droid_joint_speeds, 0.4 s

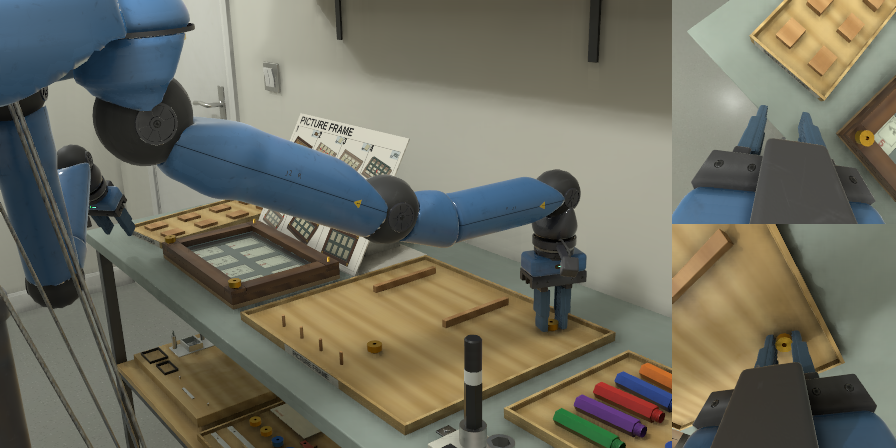R joints 14 56 35 0 -91 -74, 699 -366 874, 0 0 -100, 87 -50 0, 23. L joints 55 6 118 14 -92 -20, 393 575 916, 49 29 -82, 51 -86 0, 46. Torso joints 643. Base. Camera -360 -1065 1470, 62 72 -31, 75 -66 -5

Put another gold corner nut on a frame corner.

[-0.03, -0.10, 0.52, 0.00, -0.42, -0.07, 1.00, 0.01, 0.00, -0.01, 0.00, 0.00, -0.01, 0.51, 0.000, 0.000, 0.000, 0.000]
